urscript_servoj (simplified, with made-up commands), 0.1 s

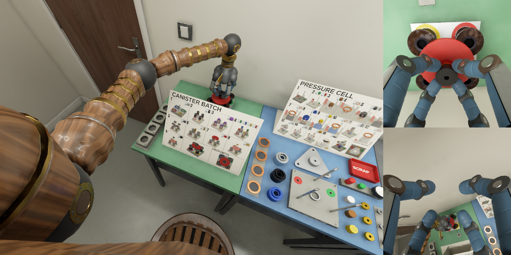R joints 52 116 -48 93 82 -95 -144, 745 -254 1682, 77 0 -64, -63 -19 -75, 60, tips 0 -40 179, 39 0 178, 0 40 179, -39 0 179. L joints 18 75 -82 64 72 -90 -11, 833 78 972, 0 0 -100, -56 83 0, 32, tips 0 25 179, 26 -1 179, 0 -26 178, -25 -1 178. Torso joints 408. Base. Camera 108 21 1641, 54 18 -82, 31 -95 0
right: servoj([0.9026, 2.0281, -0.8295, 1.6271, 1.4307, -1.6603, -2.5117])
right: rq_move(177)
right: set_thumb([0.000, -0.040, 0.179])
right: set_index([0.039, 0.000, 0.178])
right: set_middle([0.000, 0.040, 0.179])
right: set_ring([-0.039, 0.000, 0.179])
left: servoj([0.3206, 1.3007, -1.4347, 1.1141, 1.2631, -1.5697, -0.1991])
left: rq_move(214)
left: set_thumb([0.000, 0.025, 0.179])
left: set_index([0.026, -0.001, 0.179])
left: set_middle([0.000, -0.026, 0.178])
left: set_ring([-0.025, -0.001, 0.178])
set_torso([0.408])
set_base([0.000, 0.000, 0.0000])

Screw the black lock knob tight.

right: servoj([0.9030, 2.0281, -0.8292, 1.6280, 1.4308, -1.6604, -2.5112])
right: set_ring([-0.039, 0.000, 0.178])
left: servoj([0.3244, 1.3094, -1.4547, 1.1192, 1.2785, -1.5581, -0.5942])
left: rq_move(233)
left: set_thumb([0.000, 0.010, 0.172])
left: set_index([0.004, 0.002, 0.168])
left: set_middle([0.002, -0.006, 0.168])
left: set_ring([-0.004, 0.000, 0.167])
set_base([0.000, 0.000, 0.0001])
